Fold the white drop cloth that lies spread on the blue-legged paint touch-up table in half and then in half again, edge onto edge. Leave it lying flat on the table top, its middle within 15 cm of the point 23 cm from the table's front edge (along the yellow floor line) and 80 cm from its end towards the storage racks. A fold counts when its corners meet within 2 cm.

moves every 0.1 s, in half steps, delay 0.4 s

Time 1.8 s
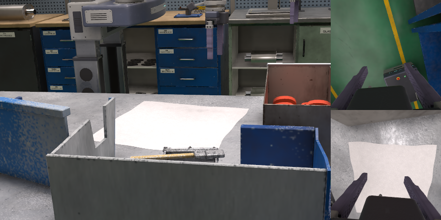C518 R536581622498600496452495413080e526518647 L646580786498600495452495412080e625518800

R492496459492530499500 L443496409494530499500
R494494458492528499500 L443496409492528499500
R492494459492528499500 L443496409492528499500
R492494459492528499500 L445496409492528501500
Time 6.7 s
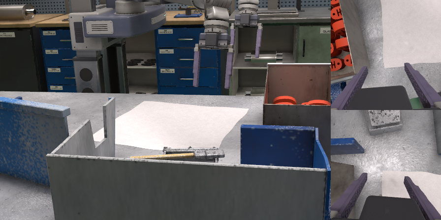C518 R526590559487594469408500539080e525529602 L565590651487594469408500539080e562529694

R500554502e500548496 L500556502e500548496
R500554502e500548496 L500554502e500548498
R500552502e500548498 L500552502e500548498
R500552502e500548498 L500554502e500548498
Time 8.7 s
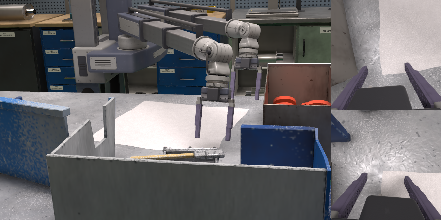C518 R527627558486594468408500539080e526568602 L566627650486594468408500539080e563568693

hold
hold
hold
L500496500
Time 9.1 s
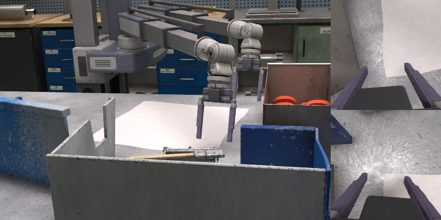C518 R527628556486594468408500539080e527568600 L567627648486594468408500540080e564568691

hold
L498496500
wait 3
R500498502 L500498502
R500508502e500514498 L500510502e502514498
R500526502e500530500 L500526502e502530498
R500540502e500542498 L500540502e500542498
R500542502e500546498 L500544500e500546498
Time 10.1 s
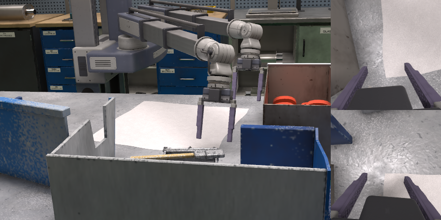C518 R527628556486594468408500539080e527568600 L567627648486594468408500540080e564568691

R500532502e500538500 L500534500e500538498
R500514502e500520498 L500516502e500520498
hold
hold
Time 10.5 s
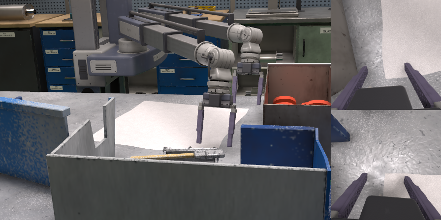C518 R527633556486594468408500539080e527574600 L567632648486594468408500540080e564574691

hold
R500498500500500498460 L500498500500500500460
R500498500500500498460 L500498500500500500460
R500498498500500498460 L500498500500500498460
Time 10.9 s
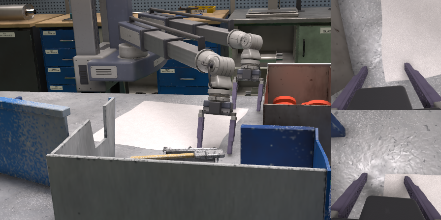C518 R527637557486594468408499539080e527578600 L567637648486594468408500540080e564578690

R502498498498500498460 L500498500500500498460
R502498500498500498460 L502498502500500500460
R502498500498500498460 L502498502500500500460
R502498500500500498460 L502498500500500498460
R502498500500500498490 L502498500500500498490
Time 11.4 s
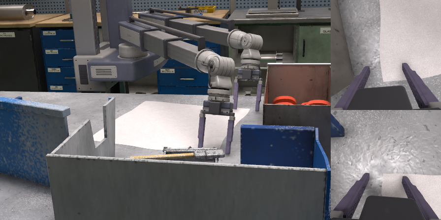C518 R527637557485594468408499540066e527578600 L566637648486594468408500540066e564578690

R502498500500500498490 L502498500500500500490
R500498500500500498490 L500498502500500500490
R500498500500500500493 L500498502500500500493
R500498500500500500493 L500498500500500500490
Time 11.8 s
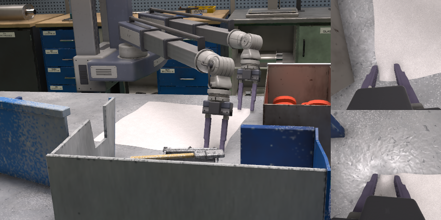C518 R527637557486594468408499540031e527578600 L566637648486594468408500540031e564578690

R500498498500500500494 L502498500500500500493
R500498498500500500494
R500498498500500500494
L500498502500500500494
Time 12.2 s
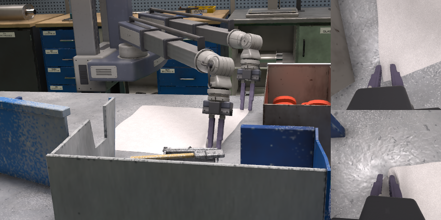C518 R527637557486594468408500540013e527578600 L566637648486594468408500540014e564578691

L500498502500500500494
hold
L500498500500500500495
hold
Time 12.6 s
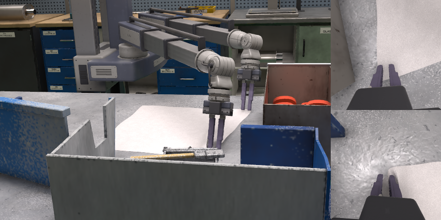C518 R527637557485594468408499540012e527578600 L567637648486593467408500540012e564578691

hold
hold
hold
hold
hold
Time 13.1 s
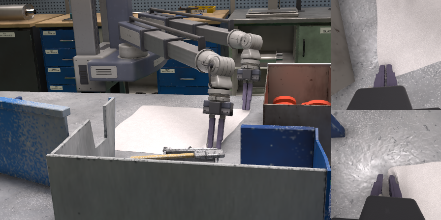C518 R527637557485594468408499540012e527578600 L566637648486593467408500540003e564578691

hold
hold
hold
L502500500
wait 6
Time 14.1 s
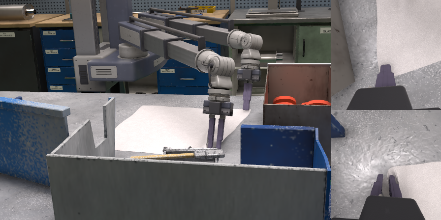C518 R527637557485594468408500540012e527578600 L567637648486593468408500540000e564578690

hold
hold
R500498500500500498512 L502498500500500500525
hold
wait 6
